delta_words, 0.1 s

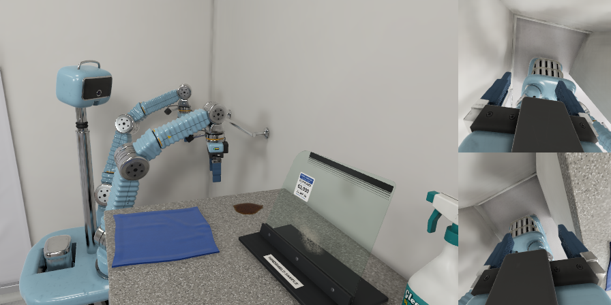R -32 426 1116, 4 100 3, 15 3 -99, 94. L -204 421 1589, 0 100 0, 37 0 -93, 94. Camera 1382, 1 30 95, 100 -4 0

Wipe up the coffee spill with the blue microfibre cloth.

R left 3 down 3 near 85 tipaway 1 cw 12 tipright 3 L right 0 tipaway 0
